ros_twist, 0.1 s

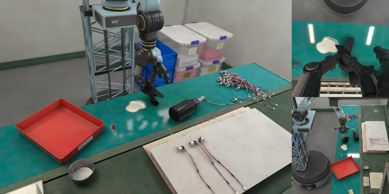R 544 -45 124, 0 2 -100, 0 100 2, 0, tips 0 -11 176, 30 94 176, 0 10 178, -30 94 176. Camera 1224 -439 633, -69 40 -61, 46 88 6

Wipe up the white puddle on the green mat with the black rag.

twist: {linear: {x: -0.005, y: -0.071, z: -0.073}, angular: {x: 0.00, y: 0.00, z: 0.00}}
gripper: {position: 0.000}
thumb: {thumb_x: 0.000, thumb_y: 0.000, thumb_z: 0.000}
index: {index_x: 0.000, index_y: 0.000, index_z: 0.000}
middle: {middle_x: 0.000, middle_y: 0.000, middle_z: 0.000}
ring: {ring_x: 0.000, ring_y: 0.000, ring_z: 0.000}
